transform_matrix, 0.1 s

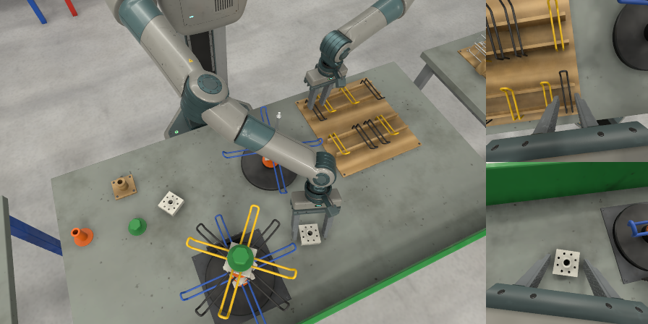R 824 30 13, 35 -12 -93, -32 -95 0, 82. L 422 276 52, 0 0 -100, 0 -100 0, 38. Base. Camera 975 -267 944, -43 20 -88, 40 92 1
right matrix: 0.879 -0.323 0.352 0.824 -0.299 -0.947 -0.121 0.030 0.372 0.001 -0.928 0.013; gripper: 0.082
left matrix: 1.000 -0.005 -0.002 0.422 -0.005 -1.000 0.001 0.276 -0.002 -0.001 -1.000 0.052; gripper: 0.038
base: 0.000 0.000 0.000

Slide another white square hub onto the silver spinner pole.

right matrix: 0.878 -0.323 0.353 0.824 -0.299 -0.947 -0.121 0.030 0.373 0.001 -0.928 0.013; gripper: 0.042
left matrix: 1.000 -0.005 -0.002 0.422 -0.005 -1.000 0.002 0.276 -0.002 -0.002 -1.000 0.052
